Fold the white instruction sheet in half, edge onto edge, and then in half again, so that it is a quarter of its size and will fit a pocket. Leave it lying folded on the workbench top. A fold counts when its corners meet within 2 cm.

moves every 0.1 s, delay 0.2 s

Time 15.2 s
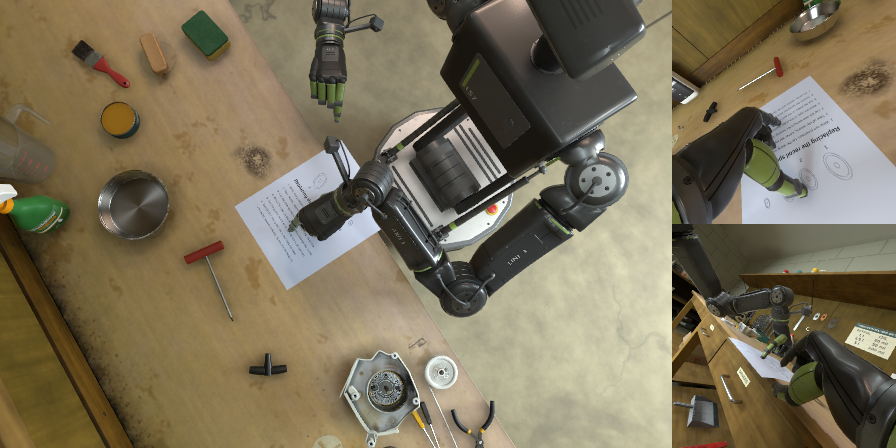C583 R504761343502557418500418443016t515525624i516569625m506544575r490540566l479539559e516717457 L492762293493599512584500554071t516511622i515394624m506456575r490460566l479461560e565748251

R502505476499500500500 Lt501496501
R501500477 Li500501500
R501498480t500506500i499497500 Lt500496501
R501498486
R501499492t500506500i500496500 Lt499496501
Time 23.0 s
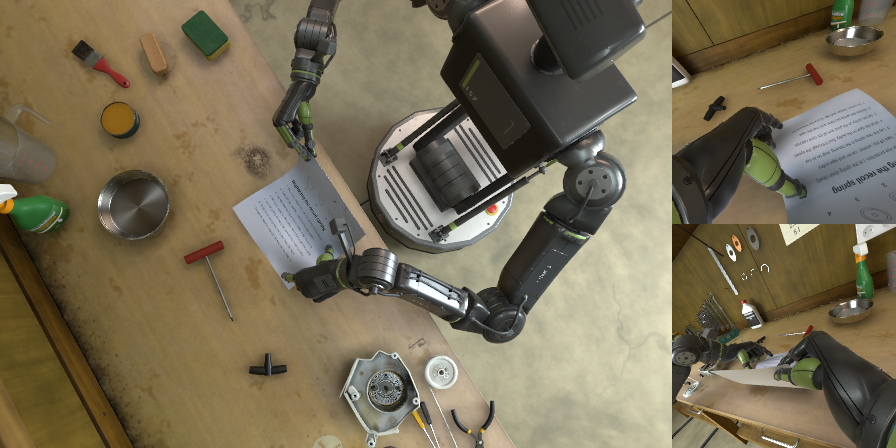C583 R488736317540542418412493453000t516544625i516556627m506545562r490543556l478542551e506756431 L487762266478591535585500553067t515511622i515401626m506456575r490460566l479461560e584752238

R479496486513508478500
R479496486513508478500
R485497490510506484500
R495498496505503493500
hold
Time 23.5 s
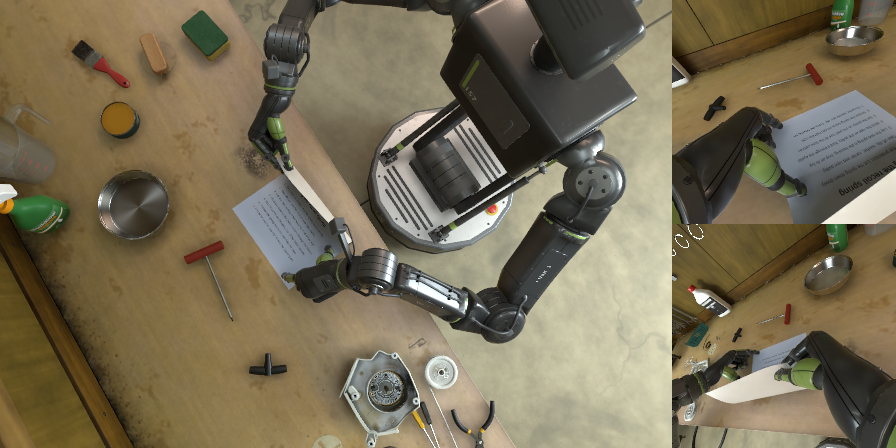C583 R477734310546541422413539469000t516544625i516556627m506545562r490543556l478542551e493749415 L487762266478591535585500553065t516509623i515401626m506456575r490460566l479461560e583752238

Lt498498500
hold
Lt498499500
hold
hold
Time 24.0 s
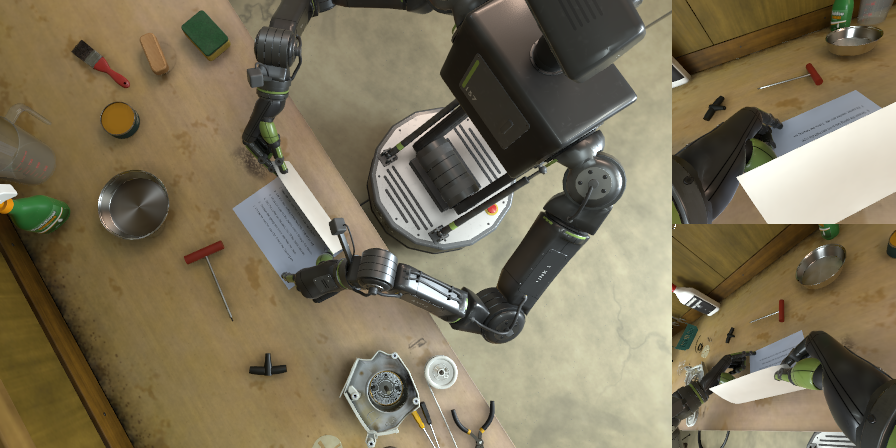C583 R476734310546542422414543472000t516544625i516556627m506545562r490543556l478542551e493749414 L487762266479591535585500553065t516509623i515401626m506456575r490460566l479461560e583752238

Li499505501
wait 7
Li499504501
hold
hold
Li498503500
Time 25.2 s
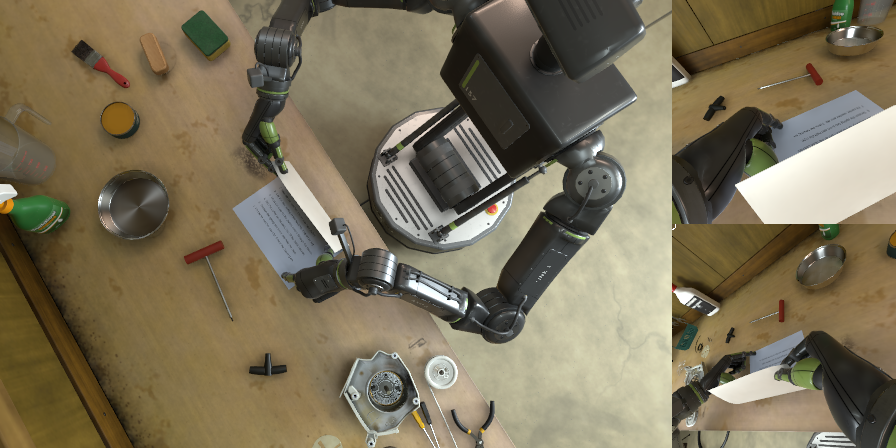C583 R476734310546542422414543472000t516544625i516556627m506545562r490543556l478542551e493749415 L487762266479591535585500553065t516509623i515402626m506456575r490460566l479461560e584752238

hold
Li498502500
Lt498499500
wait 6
Li499503501
hold
hold
Li499502500
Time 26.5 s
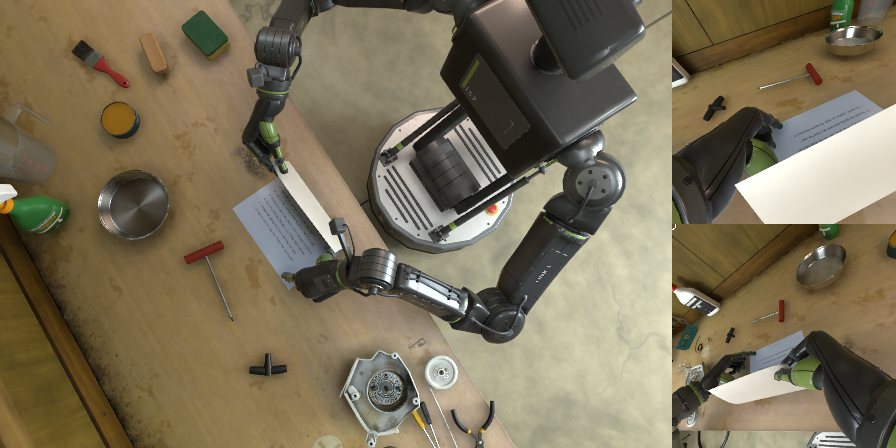C583 R476734310546542422414543472000t516544625i516556627m506545562r490543556l478542551e493749415 L487762266479591535585500553065t515508623i515401626m506456575r490460566l479461560e583752238

Li499501500
Li499500500
Li499500500
Li499500499
Li499499499
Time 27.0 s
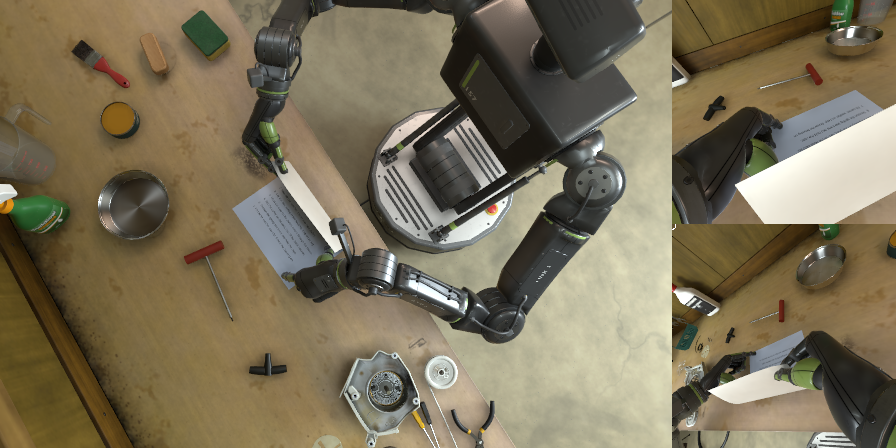C583 R476734310546542422414543472000t516544625i516556627m506545562r490543556l478542551e493749414 L487762266479591535585500553065t515508623i515401626m506456575r490460566l479461560e583752238

Li499496498
Li499495498
Li499493498
Li499492497
Li499492497
Li500494497
Li500494497
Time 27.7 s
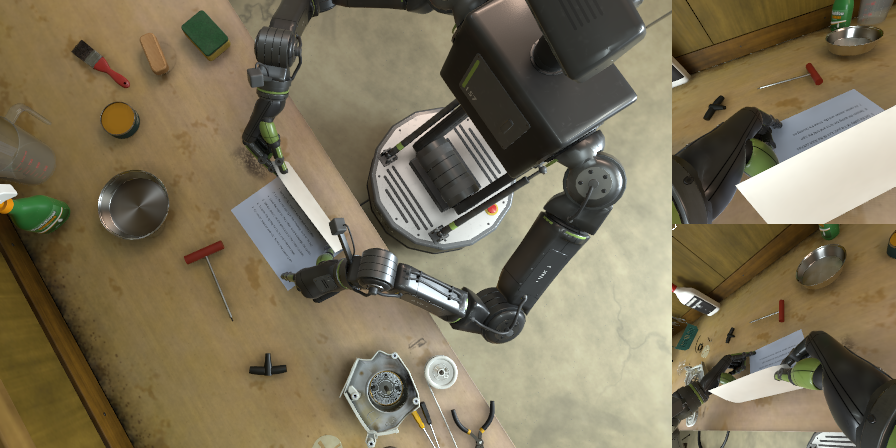C583 R476734310546542422414543472000t516544625i516556627m506545562r490543556l478542551e493749414 L487762266479591535585499553066t516508623i515397625m506456575r490460566l479461560e583752238

Li500494497
Li499494497
hold
hold
Li499495498
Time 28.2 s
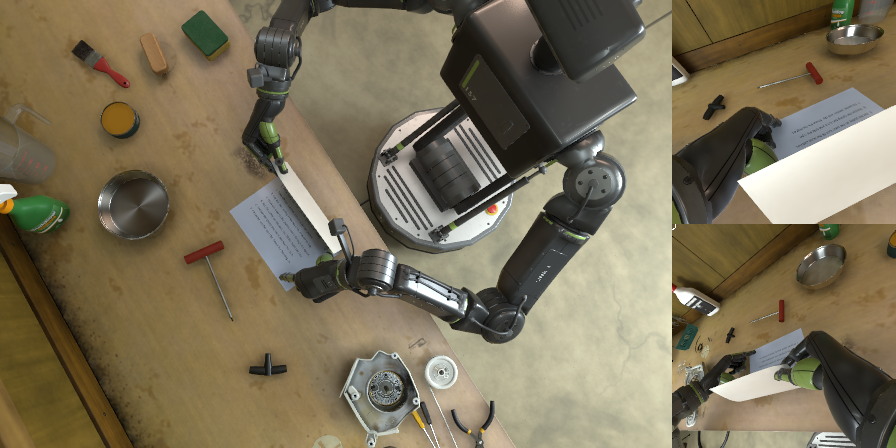C583 R476734310546542422414543472000t516544625i516556627m506545562r490543556l478542551e493749415 L487762266480591536585499553068t516508623i515395624m506456575r490460566l479461560e583751238

R495500496503502495500
R486500491509505486500
R481502486513507480500 Li500499500
R479506485514509479500 Li500503501
R480509486515509479500 Li501504502
R480510487515509479500
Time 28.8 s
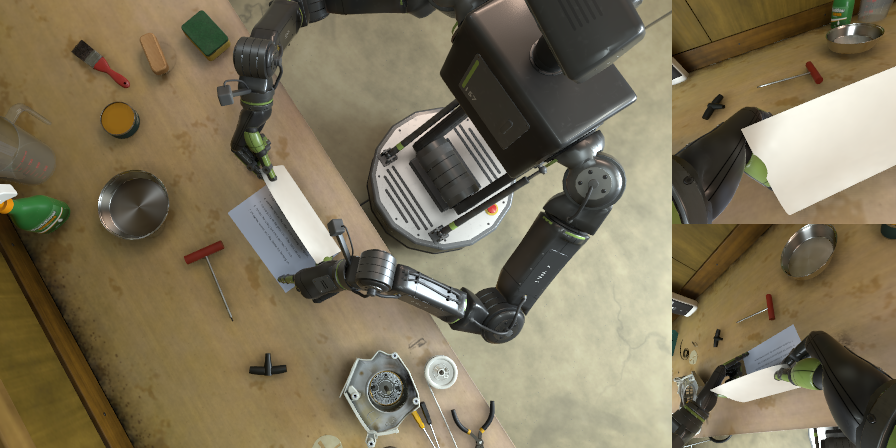C583 R468736305550542424427567489000t517544625i516556627m506545562r490543556l478542551e488743403 L487762266480591536585498553070t516509623i515391622m506456575r490460566l479461560e583751238

R481512487514509480500 Lt497499500i501505502
R482516488514510481500 Li500504502
R484518490514509482500 Lt496499500i499504502
R486519491512508484500
R488520493510507488500
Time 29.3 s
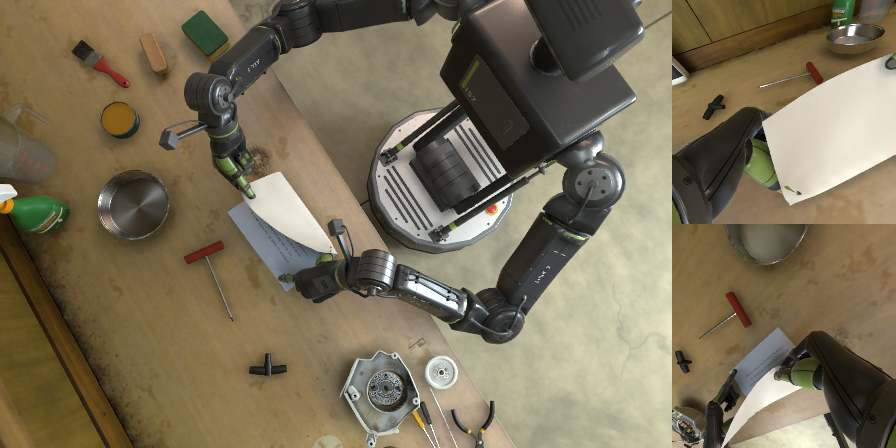C583 R458744298554542427458589520000t517544626i516556627m506545562r490543556l478542551e484734385 L487762266480591536585498553069t516509623i516394624m506456575r490460566l479461560e583751238

R490520494508506491500 Li499503501
R493514496505504494500
R496506499
R499501501 Li499503501
R500499501
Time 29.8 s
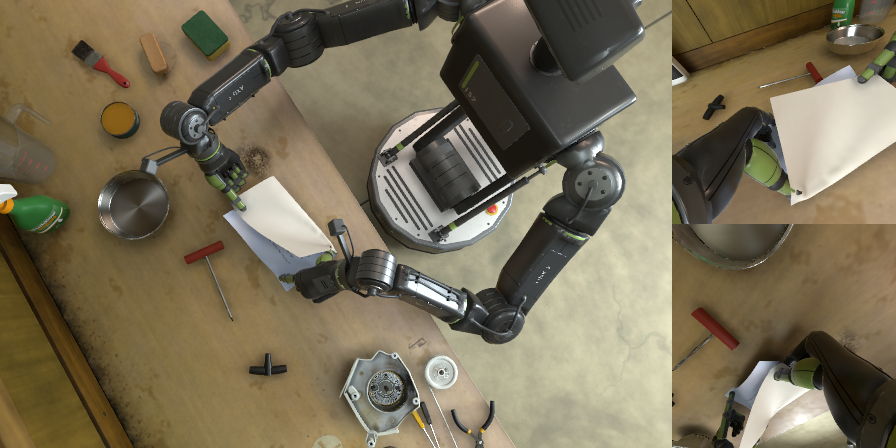C583 R453753295555542428475591533000t517543626i516557627m506545562r490543556l478542551e485731375 L487762266479591536585499553068t516509623i515394624m506456575r490460566l479461560e583751238

hold
Lt495499500
hold
hold
Lt495499499
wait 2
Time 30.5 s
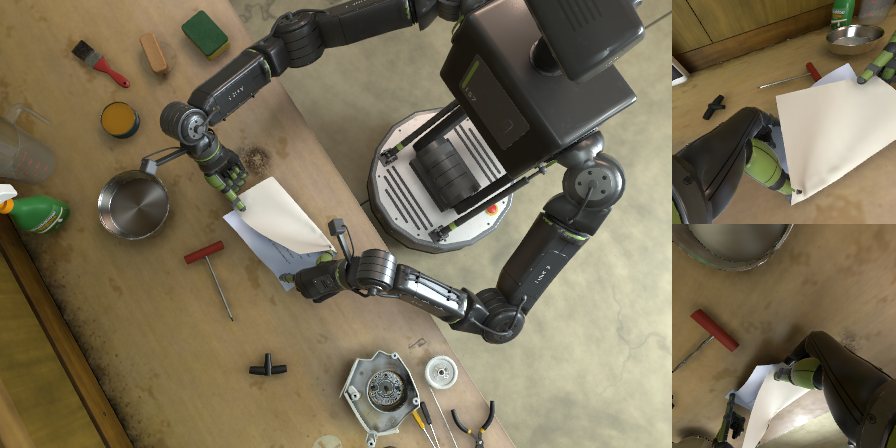C583 R453753295554542427475591534000t517543626i516557627m506545562r490543556l478542551e485731375 L487762266479591536585499553068t516509623i515395624m506456575r490460566l479461560e583752238

Lt494498500
Li500502500
hold
hold
Li499500500
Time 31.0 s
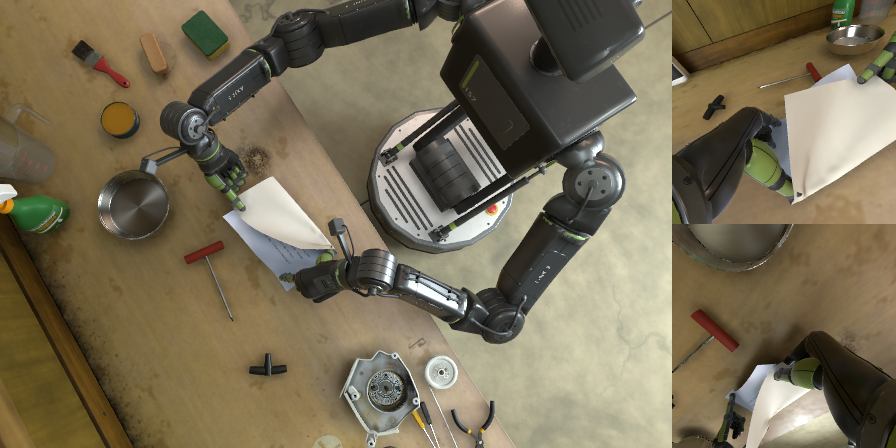C583 R453753295554542427475591533000t517543626i516557627m506545562r490543556l478542551e485731375 L487762266479591535585499553067t516509623i515396624m506456575r490460566l479461560e583752238

Li499498499
hold
Lt495499500i499498499
hold
Li499497499
hold
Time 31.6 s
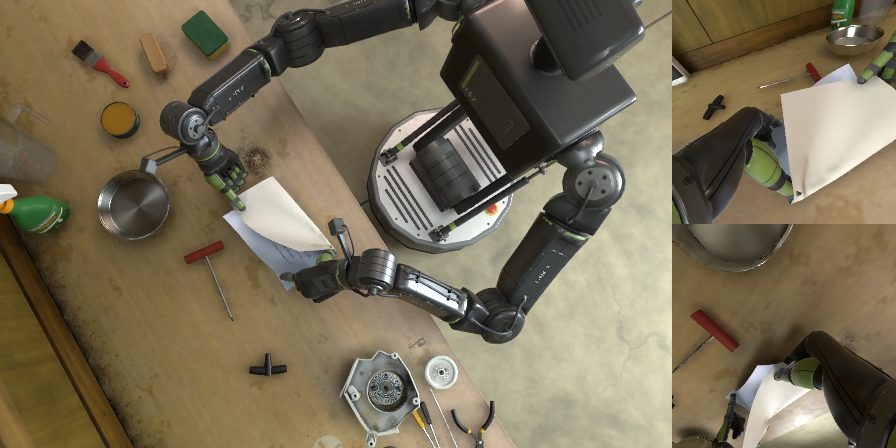C583 R453753295554542427475591533000t517543626i516557627m506545562r490543556l478542551e485731375 L487762266479591535585499553067t515508623i515397624m506456575r490460566l479461560e583752238

Li499497499
Li499498499
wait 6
Li500499500
hold
hold
hold
